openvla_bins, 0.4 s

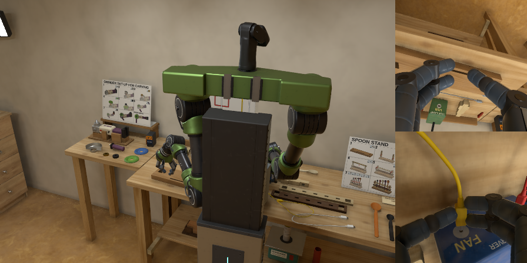R 388 289 2102, -33 69 64, -87 -49 8, 8, tips 0 -13 128, 12 12 130, -12 12 130. L -162 212 1919, 7 74 67, -98 -8 20, 15, tips 0 17 145, 12 -16 146, -12 -16 146. Base. Camera 2030, 0 -91 -42

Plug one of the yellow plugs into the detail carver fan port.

129 127 129 128 128 128 0 128 128 128 128 128 128 128 128 128 128 128 128 128 128 128 32 128 128 128 128 128 128 128 128 128 128 128 128
